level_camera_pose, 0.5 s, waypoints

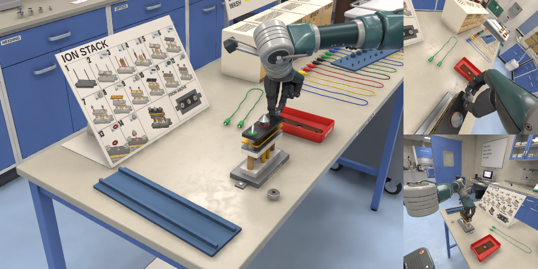R 175 492 978, -2 100 0, 46 0 89, 17, tips 14 29 124, 24 61 125, 6 62 125, -9 41 58, -21 40 53. Base. Camera 636, 0 50 87, 100 0 0
R544623495498600500546500589017t500500500i500500500m500500500r500500500l500500500 B500500500

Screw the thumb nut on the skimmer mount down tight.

R544623494499600500600501497002t503521493i498489496m500491497r499501499l500501499
